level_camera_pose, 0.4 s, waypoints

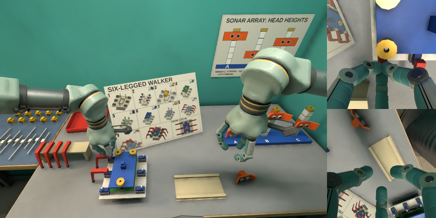R 205 378 295, 0 100 0, -84 0 -55, 31, tips 0 -23 147, 20 11 147, -20 12 147. L -206 500 373, 0 100 0, 54 0 -84, 0, tips 0 7 146, 6 -3 146, -6 -3 146. Base. Head -13 38. Camera 603, 0 62 79, 100 0 0
R551595324500600500416500445031t500500500i500500500m500500500 L448625343500600500554500416000t500500500i500500500m500500500 B500500500 E500500

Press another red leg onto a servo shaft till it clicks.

L442620345500600499565500424028t500515501i513492501m487492501
